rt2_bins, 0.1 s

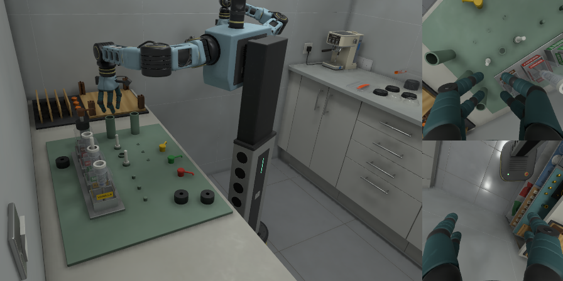R 340 -332 348, 0 0 -100, 0 100 0, 112, tips 19 -66 131, 19 66 131, -19 66 131, -19 -66 131. L 310 463 210, 0 0 -100, -48 88 0, 28, tips 19 22 131, 19 -22 131, -19 -22 131, -19 22 131. Base. Camera -693 1189 736, 50 -72 -48, -80 -60 6

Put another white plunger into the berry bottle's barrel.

0 128 128 128 128 128 128 0 128 128 128 128 128 128 128 128 128 128 128 128 131 126 113 127 128 120 192 128 128 128 128 128 128 128 128 128 128 128 128 128 128 128
